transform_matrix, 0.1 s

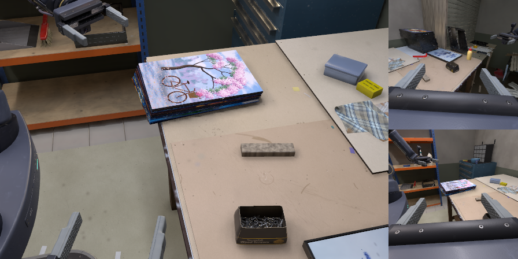R 366 -306 294, 31 95 -7, 95 -31 6, 110. L 374 235 308, 57 -82 -9, -82 -57 -2, 110. Camera 402 -640 753, 16 73 -67, 98 -21 0
right matrix: -0.034 0.950 0.309 0.366 0.085 -0.305 0.948 -0.306 0.996 0.059 -0.070 0.294; gripper: 0.110
left matrix: 0.038 -0.821 0.570 0.374 -0.087 -0.571 -0.816 0.235 0.996 -0.019 -0.093 0.308; gripper: 0.110

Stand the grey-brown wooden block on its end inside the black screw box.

right matrix: -0.035 0.950 0.309 0.366 0.085 -0.305 0.948 -0.306 0.996 0.060 -0.070 0.293
left matrix: 0.093 -0.774 0.627 0.415 -0.110 -0.634 -0.766 0.213 0.990 0.003 -0.144 0.292; gripper: 0.101
